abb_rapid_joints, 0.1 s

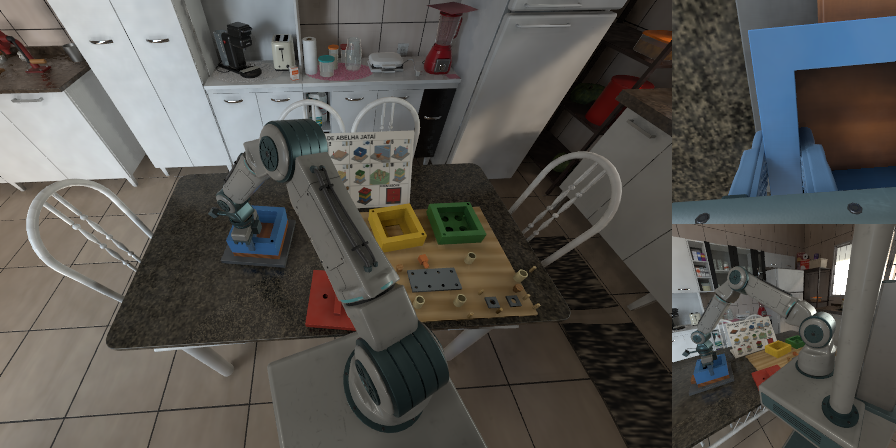R joints -9 57 20 88 -27 40 -24, 589 219 88, 0 0 -100, 91 -40 0, 22. Torso joints 591. Base. Camera -3 126 838, 60 -21 -77, -33 -95 0
MoveAbsJ [-9.1,56.9,20.2,88.5,-27.4,39.7,-24.0], vmax, fine, tool0;
g_MoveTo 21.8;
Set_torso [591.3];
Set_base [0.0,0.0,0.0];

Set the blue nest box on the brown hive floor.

MoveAbsJ [-9.4,56.5,19.9,88.8,-27.6,39.5,-23.6], vmax, fine, tool0;
g_MoveTo 0.0;
